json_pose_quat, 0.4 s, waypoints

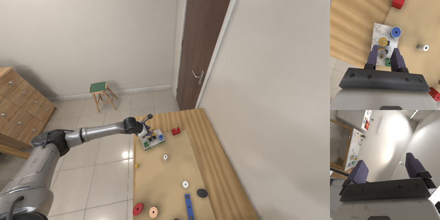R -157 -241 988, -85 49 -20, -41 -35 84, 94. L 510 289 150, 42 -32 -85, -60 -80 0, 34. Base. Head 25 51. Camera 229 32 833, 57 27 -78, 43 -90 0
{"right": {"position": [-0.157, -0.241, 0.988], "rotation": [0.159, 0.551, -0.545, -0.611], "gripper": 0.094}, "left": {"position": [0.510, 0.289, 0.150], "rotation": [0.087, 0.911, -0.306, 0.262], "gripper": 0.034}, "base": [0.000, 0.000, 0.000], "head": [0.441, 0.891]}

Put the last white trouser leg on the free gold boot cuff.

{"left": {"position": [0.486, 0.236, 0.187], "rotation": [0.108, 0.883, -0.379, 0.254], "gripper": 0.044}}
